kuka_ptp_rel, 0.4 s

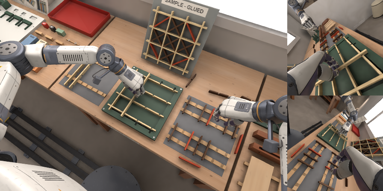R joints 82 58 -74 79 119 -85 -69, 554 -308 138, -1 0 -100, -1 100 0, 7, tips 15 31 124, 16 62 125, 6 44 74, -10 40 66, -21 39 59. L joints 82 39 -94 92 113 -49 -49, 534 53 42, 2 -9 -100, 0 100 -9, 1, tips 15 -39 124, 24 -55 125, 6 -55 125, -10 -41 58, -20 -38 54. Torso joints 654. Camera 262 -196 740, 36 27 -89, 52 -85 -5

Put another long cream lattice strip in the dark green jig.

R: GRIP(6.9)
L: PTP_REL {A1 -0.98, A2 -0.18, A3 -0.08, A4 -0.44, A5 -0.37, A6 0.52, A7 -0.60}
L: GRIP(0.0)
